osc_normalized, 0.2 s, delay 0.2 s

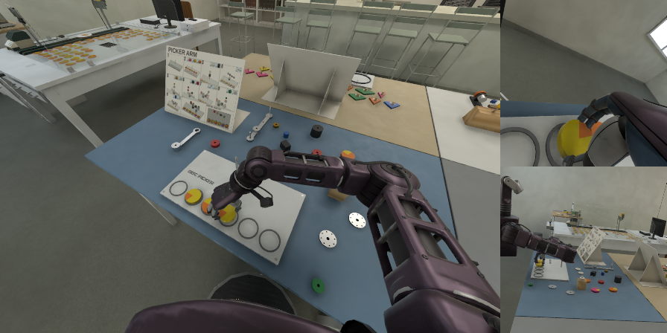R 314 119 47, 0 0 -100, -47 88 0, 44, tips 13 10 104, 20 67 105, 5 67 105, -9 35 47, -18 35 43. Base. Camera 126 13 512, 62 12 -78, 19 -98 0

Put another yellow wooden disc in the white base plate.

[0.000, -0.003, -0.030, 0.000, 0.000, 0.000, 0.26, 0.000, 0.000, 0.000, 0.000, 0.000, 0.000, 0.000, 0.000, 0.000, 0.000, 0.000, 0.000, 0.000, 0.000, 0.000, 0.000, 0.000, 0.000]
